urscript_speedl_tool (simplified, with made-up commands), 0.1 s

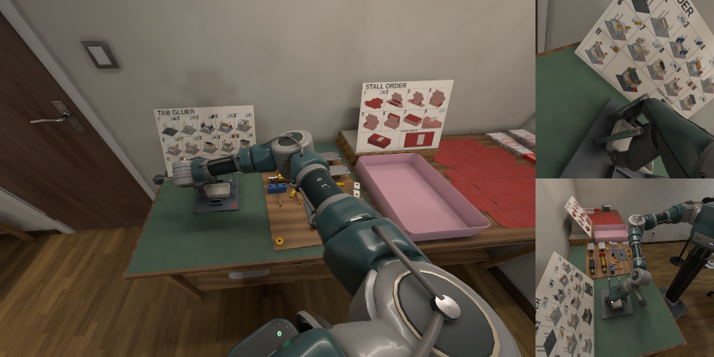R -250 573 469, 8 100 0, -10 1 100, 54, tips 15 11 124, 24 80 126, 7 80 125, -10 42 57, -21 41 52. Base. Head -30 47. Camera 619, 0 73 68, 100 0 0

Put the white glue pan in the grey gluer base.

speedl(in_tool([0.001, 0.001, 0.018, 0.00, 0.00, 0.00]), a=5)
rq_move(150)
set_thumb([-0.002, -0.016, 0.007])
set_index([0.000, 0.000, 0.000])
set_middle([0.000, 0.000, 0.000])
set_ring([0.000, 0.000, 0.000])
set_little([-0.004, -0.001, 0.011])
set_base([0.000, 0.000, 0.00])
set_head([0.00, 0.00])
